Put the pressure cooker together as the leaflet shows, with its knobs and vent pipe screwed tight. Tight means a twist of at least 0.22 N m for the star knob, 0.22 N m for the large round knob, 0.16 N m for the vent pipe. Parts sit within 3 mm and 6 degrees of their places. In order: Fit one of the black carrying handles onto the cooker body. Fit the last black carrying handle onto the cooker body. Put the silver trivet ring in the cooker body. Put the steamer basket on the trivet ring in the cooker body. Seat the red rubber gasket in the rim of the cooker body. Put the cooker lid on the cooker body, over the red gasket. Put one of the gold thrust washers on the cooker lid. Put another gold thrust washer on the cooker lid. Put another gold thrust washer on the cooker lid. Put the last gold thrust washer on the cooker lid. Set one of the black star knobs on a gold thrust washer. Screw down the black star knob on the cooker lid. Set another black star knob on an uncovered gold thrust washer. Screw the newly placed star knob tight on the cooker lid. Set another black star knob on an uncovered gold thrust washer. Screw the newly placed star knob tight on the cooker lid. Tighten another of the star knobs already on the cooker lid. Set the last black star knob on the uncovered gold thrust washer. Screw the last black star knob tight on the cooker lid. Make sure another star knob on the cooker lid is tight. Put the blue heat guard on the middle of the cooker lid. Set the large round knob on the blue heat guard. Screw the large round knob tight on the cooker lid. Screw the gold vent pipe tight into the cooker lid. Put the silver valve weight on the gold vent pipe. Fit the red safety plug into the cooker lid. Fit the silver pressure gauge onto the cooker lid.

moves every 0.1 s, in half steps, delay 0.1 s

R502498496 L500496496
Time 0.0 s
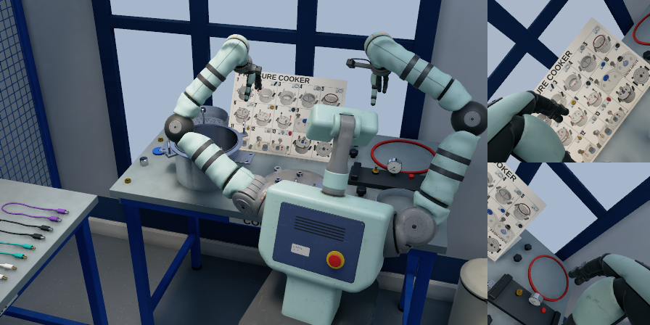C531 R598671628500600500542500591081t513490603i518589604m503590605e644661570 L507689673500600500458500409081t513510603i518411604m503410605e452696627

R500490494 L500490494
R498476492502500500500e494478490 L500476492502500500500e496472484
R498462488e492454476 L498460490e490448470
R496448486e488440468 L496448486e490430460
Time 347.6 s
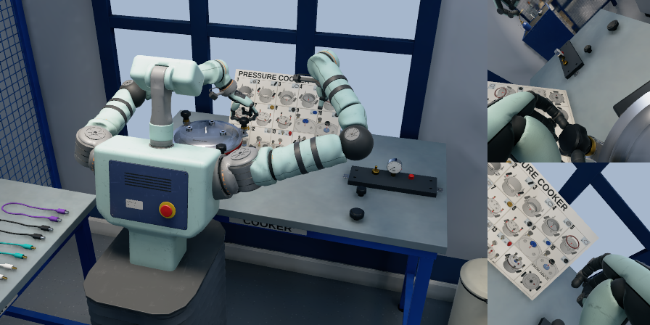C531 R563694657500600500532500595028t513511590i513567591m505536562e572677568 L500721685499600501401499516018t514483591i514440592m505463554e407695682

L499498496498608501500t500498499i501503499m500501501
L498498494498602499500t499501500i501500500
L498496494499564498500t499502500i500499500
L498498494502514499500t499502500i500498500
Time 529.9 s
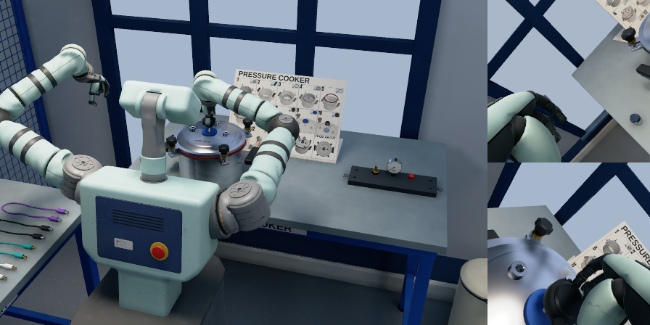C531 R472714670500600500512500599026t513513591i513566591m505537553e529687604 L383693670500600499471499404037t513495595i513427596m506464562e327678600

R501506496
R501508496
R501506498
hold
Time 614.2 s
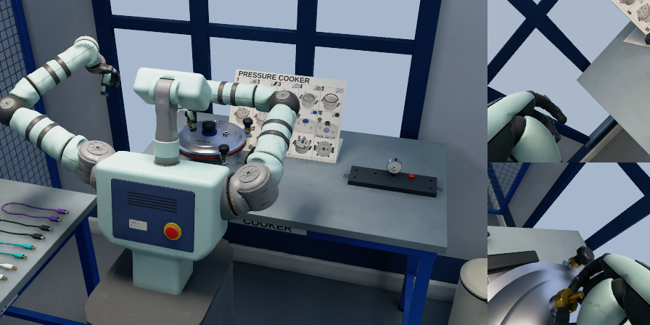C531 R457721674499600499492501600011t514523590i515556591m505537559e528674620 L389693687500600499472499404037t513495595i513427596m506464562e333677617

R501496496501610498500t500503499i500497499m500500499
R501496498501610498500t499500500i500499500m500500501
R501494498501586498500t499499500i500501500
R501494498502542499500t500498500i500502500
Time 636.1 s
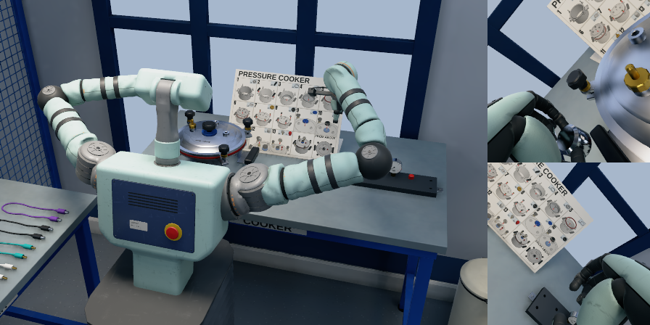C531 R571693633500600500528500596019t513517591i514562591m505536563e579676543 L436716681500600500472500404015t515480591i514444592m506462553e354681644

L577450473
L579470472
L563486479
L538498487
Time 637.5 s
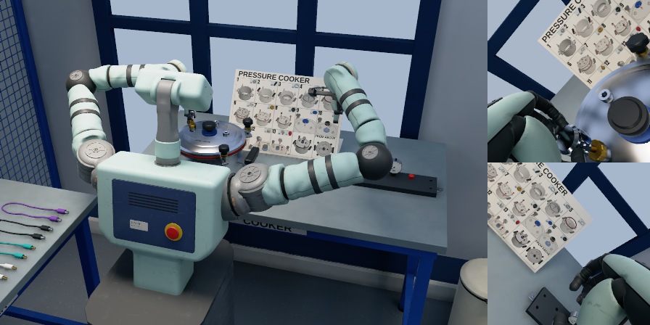C531 R571693633500600500528500596019t513517591i514562591m505536563e579676543 L456708674500600500472500404015t515480591i514443592m506462553e375671652

hold
L499498498
L499504498
L499506498
L499508498t499492496
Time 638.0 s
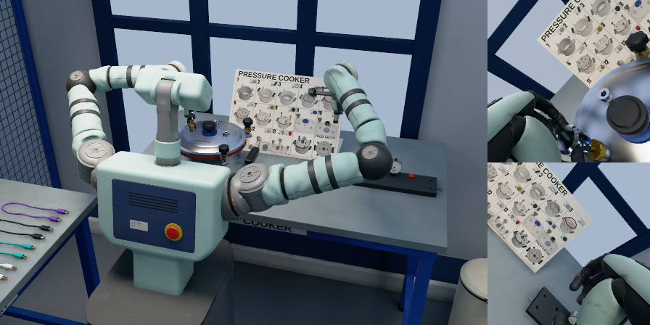C531 R571693633500600500528500596019t513517591i514562591m505536563e579676543 L457709675500600500472500404015t515480591i514443592m506462553e375672652

L499508498
L497506497
L497506497
L498508499
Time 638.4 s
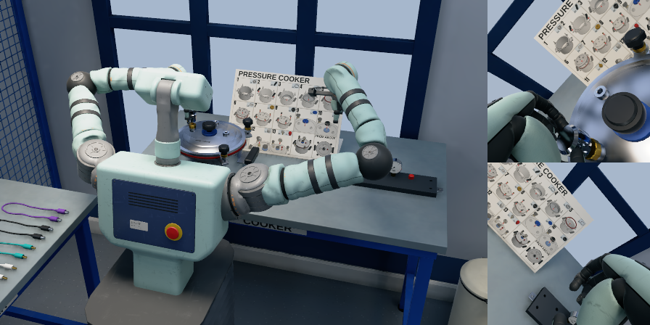C531 R571693633500600500528500596019t513517591i514562591m505536563e579676543 L457711674500600500472500404015t514480591i514443592m506462553e375673652

L498508499
L498508499
L498508499
L498506499
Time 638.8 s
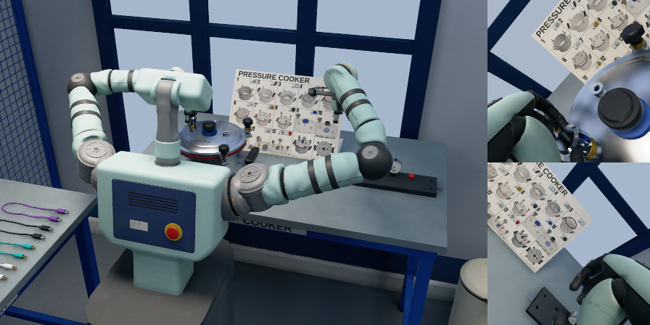C531 R571693633500600500528500596019t513517591i514562591m505536563e579676543 L457714675500600500472500404015t514480591i514443592m506462553e375674653

L497504497
hold
hold
L499498498500496500500t500494498i502508497
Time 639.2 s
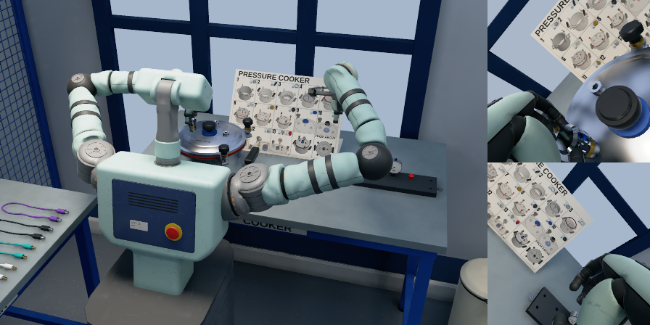C531 R571693633500600500528500596019t513517591i514562591m505536563e579676543 L457715675500600500472500404015t514480591i514443592m506462553e375675653

L499498498500494500500t500498499i501503499
L498498499t500501500i500499500
Lt500502500i499499500
Lt500502500i499498500
Lt500503500i500498500
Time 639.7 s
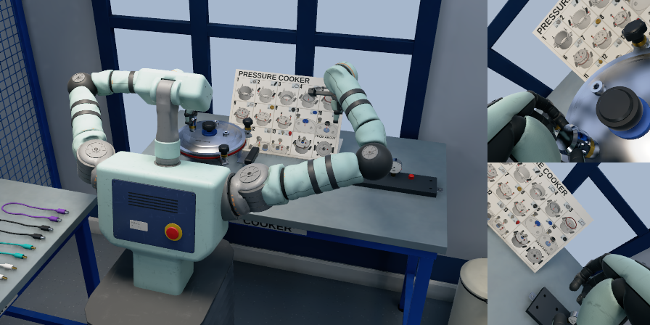C531 R571693633500600500528500596019t513517591i514562591m505536563e579676543 L457715674500600500474500403017t513481591i514441592m506462553e375674653

Lt499506500i499493499m500500501
Lm500501505
Lt500502500m500500505
Li500499500m500500505
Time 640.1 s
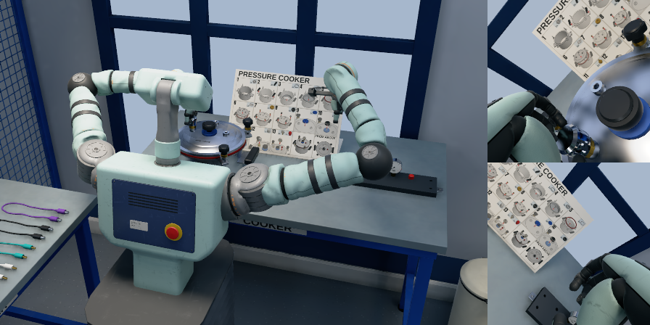C531 R571693633500600500528500596019t513517591i514562591m505536563e579676543 L457715675500600500474500403025t513487591i513435591m506463556e375674653

R506502500500504500500t500502500i500498500 L498486499m500500505
R518514505500506500500t500505499i500496499m500500498 L498468499
R541530513500512500500t500502500i500499500m500500499 L482450501
R565546520500518500500t500499500 L457434504
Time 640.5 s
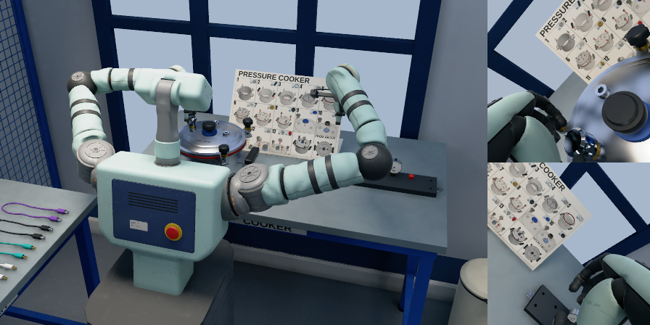C531 R574696634500600500532500595015t513520590i514559591m505536562e579676543 L456711675500600500474500403025t513486591i513435592m506463561e375673652

R578554525500522500500m500500501 L436426511
R583556525501524498500 L423426515500502500500m500500501
R585554527501524498500 L410440521
R588554528502524499500 L400458528
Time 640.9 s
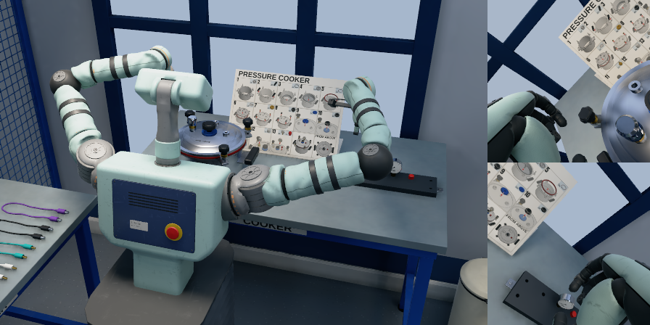C531 R592708640500600499547501588018t513518591i514560591m505536562e580678545 L442696678500600500473500404025t513486591i513435592m506463562e365669646

R588556528501524498500e504506543 L396480529
R585560527501524498500 L393498528500502500500
R581564526501524498500 L392508524
R578572525501526498500 L391516518
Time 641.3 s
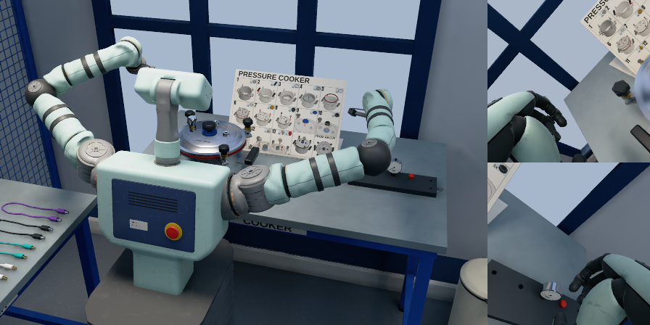C531 R612722646499600499562502578018t513518591i514560591m505536562e581680554 L419693684501600500472500404025t513486591i513435592m506463563e348672636

R576572523501526498500 L393510511
R578570525501524498500 L393496507500502500500
R580568524503524497500 L411488503
R581564526503524497500 L437486500
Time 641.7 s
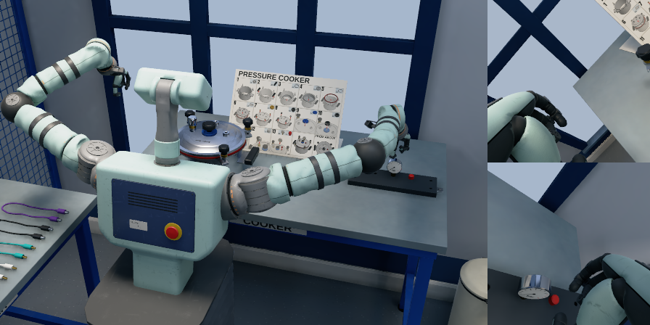C531 R629738652498600499576502566018t513518591i514560591m505536562e581686567 L396694687501600500471501404025t513486591i513435592m506463563e335676621

R567552522501520498500 L466490500
R546536515501514496500
R525518507501508496500
R507504502
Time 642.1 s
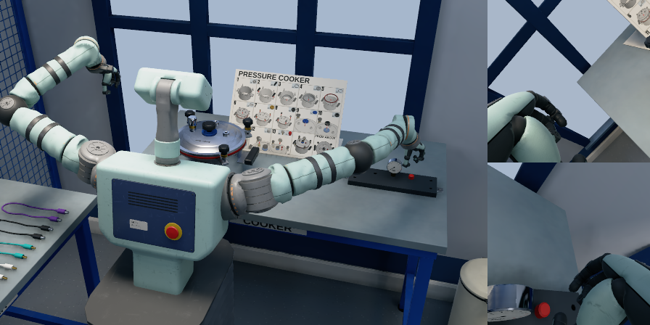C531 R642749656499600499583501555018t513518591i514560591m505536562e578697584 L390693687501600500471500404025t513486591i513435592m506463563e333676616

hold
hold
hold
hold
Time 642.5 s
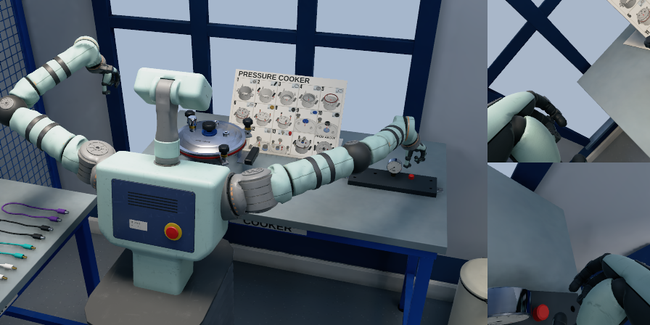C531 R643749656500600500584500555018t513518591i514560591m505536562e577698586 L390693687501600500471500404025t513486591i513435592m506463563e333676616

hold
R496496499
hold
R495496497
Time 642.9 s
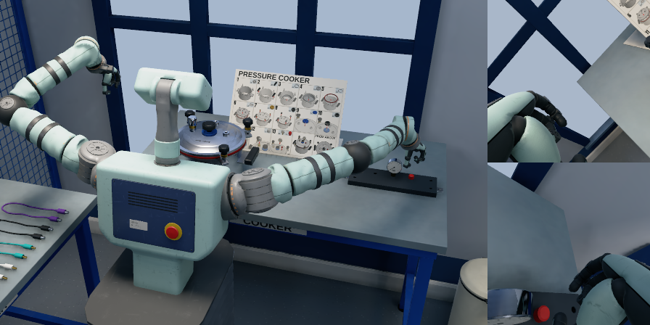C531 R642749657500600500584500555018t513518591i514560591m505536562e577698586 L390693687501600500471500404025t513486591i513435592m506463563e333676617

L499498498
hold
R497500497
R499512496
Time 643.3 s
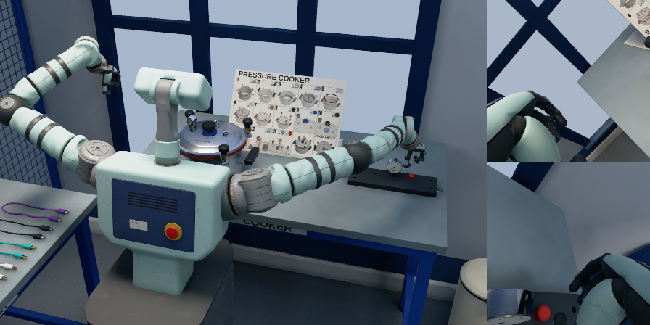C531 R642749657500600500584500555018t513518591i514560591m505536562e577698585 L390693687501600500471500404025t513486591i513435592m506463563e333676617

R501528496500498500500
R499540496
R499542498
R499534498
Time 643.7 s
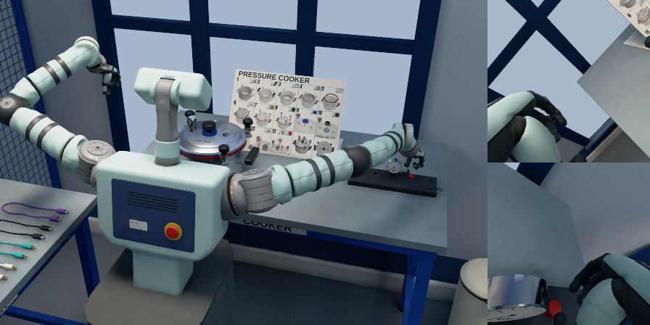C531 R643757656500600500583500555018t513518591i514560591m505536562e577701586 L390693687501600500471500404025t513486591i513435592m506463563e333676617

R499522496t501503500i500498500
R497510497t501505500i500495500
R497502497
Ri500495500
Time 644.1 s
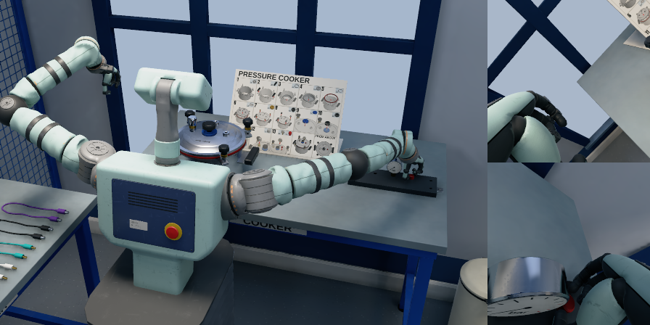C531 R643762657500600500583500556013t514521591i514557591m505536562e576705588 L390693687501600500471500404025t513486591i513435592m506463563e333676617

Rt500502500i500495500
Rt500502500i500495500
Rt500502500i500495500
Rt500498500i501495500
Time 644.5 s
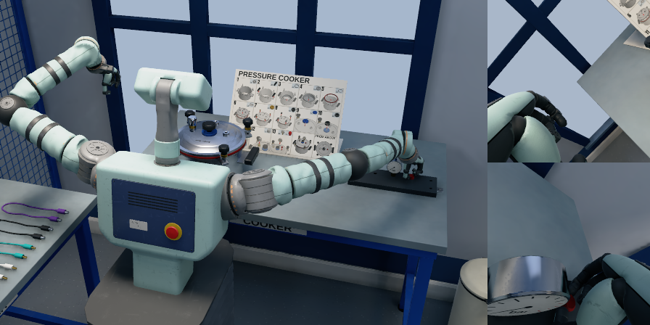C531 R643762657500600500583500555008t514524591i515552592m505536562e576705588 L390693687501600500471500404025t513486591i513435592m506463563e333676617

Rt500501499i500498499
Rt501505497i501497497m500500498
Rt501509496i501495496m500500497
R496496495t501507498
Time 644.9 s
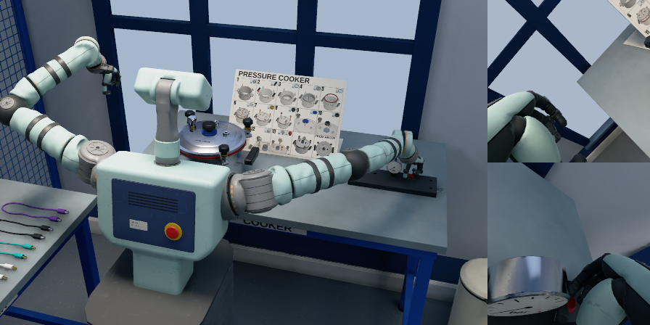C531 R643762657500600500583500555006t515525590i515551591m505536561e576705588 L390693687501600500471500404025t513486591i513435592m506463563e333676617

Rt500507498i501492497m500500497
hold
Rm500500497
hold
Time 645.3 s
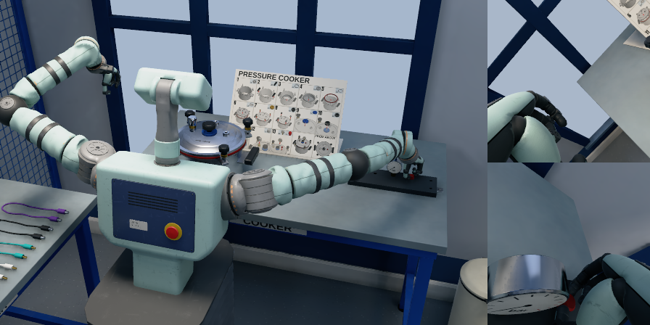C531 R643762656500600500583500555006t514525590i515551592m505536558e576705587 L390693687501600500471500404025t513486591i513435592m506463563e333676617

hold
R497480497t501507497m500500497
R497464497
R497446497
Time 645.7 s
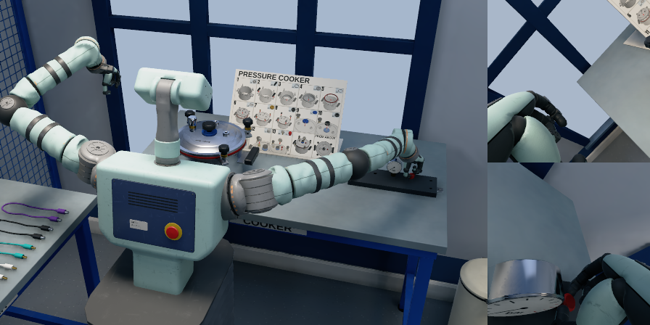C531 R643760656500600500583500555006t514525590i515551592m505536556e576704587 L390693687501600500471500404025t513486591i513435592m506463563e333676617

R495432497500498500500e499464498
R487416498500494500500m500501499
R475406499500492500500
R444424500501490502500
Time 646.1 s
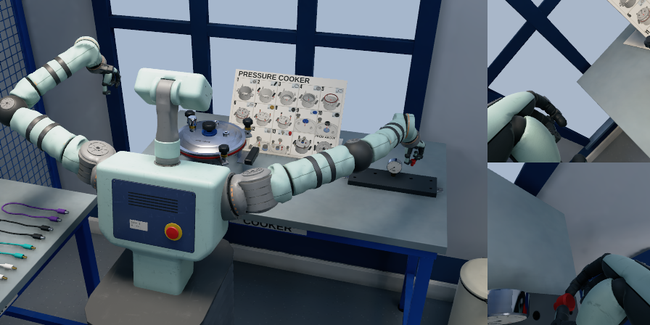C531 R641744656500600500582500558006t515525590i515551592m505537553e577696584 L390693687501600500471500404025t513486591i513435592m506463563e333677617

R415448500501490502500
R400464501500490500500
R395470504500490500500
R393472505501490502500e499470475
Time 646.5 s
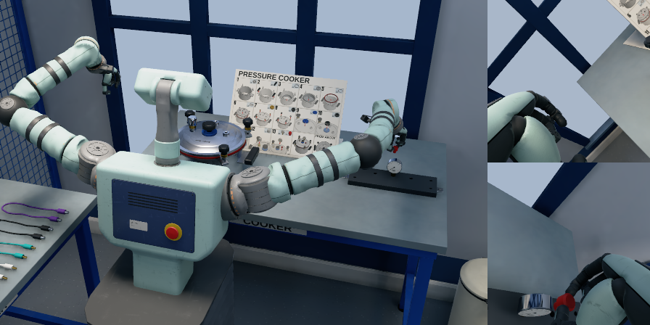C531 R623734657501600500577499564006t515525590i515551592m505537553e580686572 L390693687501600500471500404025t513486591i513435592m506463563e333677617

R393472505499490502500
R395472504499490502500
R393472505499490502500
R393474505499492502500
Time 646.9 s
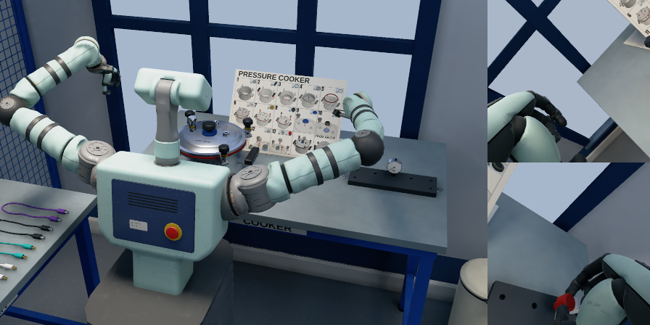C531 R600728659501600500572499569006t515525590i515551592m505537553e580680567 L390693687501600500471500404025t513486591i513435592m506463563e333677617

R395478504499492502500
R393480505499490502500
R391480505501490502500
R391482505501490502500
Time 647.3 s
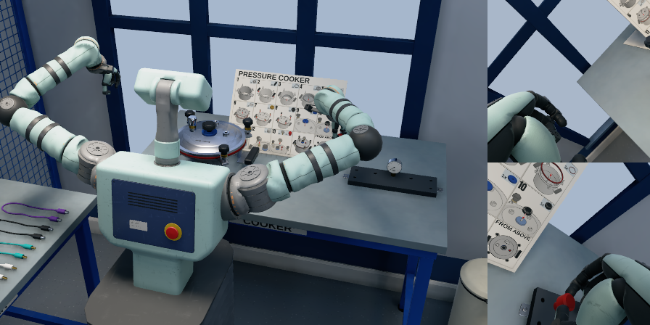C531 R576723660501600500567499574006t515525590i515551592m505537553e579677568 L390693687501600500471500404025t513486591i513435592m506463563e333677617

R393484505499490502500e482478537
R393488505499490502500
R393488505500490500500
R393488505500490500500i502492496
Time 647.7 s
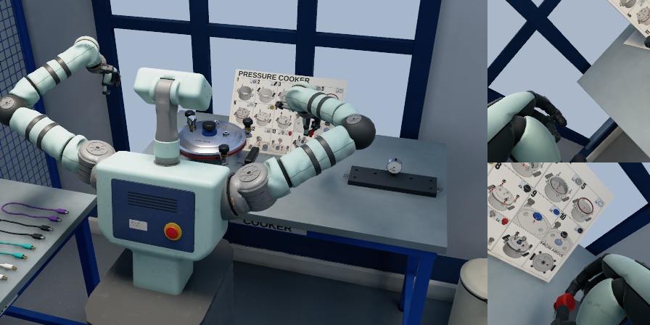C531 R553721661500600500562500579006t515525590i515551592m505537553e575673575 L390693687501600500471500404025t513486591i513435592m506463563e333676617

R395488504499490502500
R395488504499490502500
R394488502500490500500
R394490502500490500500
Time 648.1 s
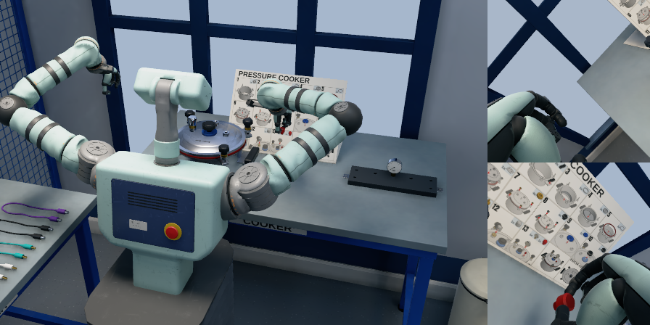C531 R529719663500600500556500583006t515525590i516551592m505537553e568669586 L390693687501600500471500404025t513486591i513435592m506463563e333676617

R394490502501490502500
R395490504501492502500
R395490504501492502500
R399490503500490500500
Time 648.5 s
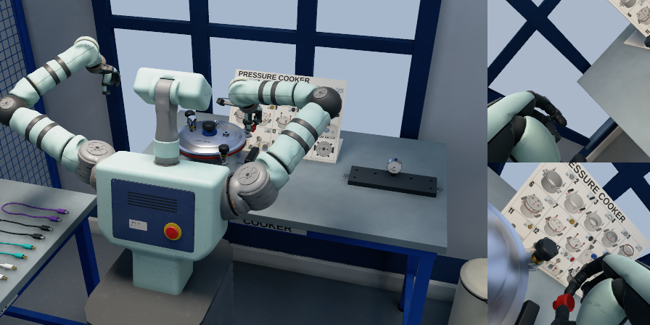C531 R505717664500600500550500587006t515525590i516551592m505537553e556663598 L390693687501600500472500404025t513486591i513435592m506463563e333676617

R406490501500492500500
R429492500501494502500
R456494499
R480496497501498502500
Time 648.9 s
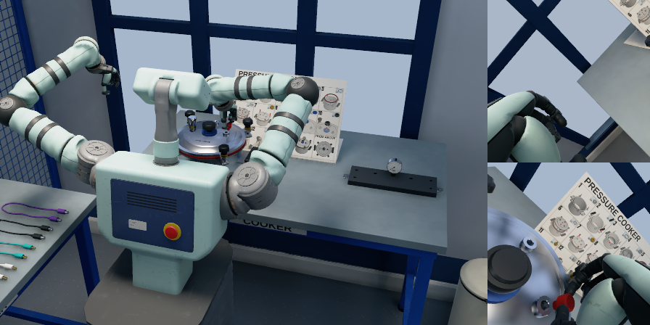C531 R487716665500600500545500589006t515525590i516551592m505537553e542659607 L389693687501600500472500404025t513486591i513435592m506463563e333676617

hold
hold
hold
hold
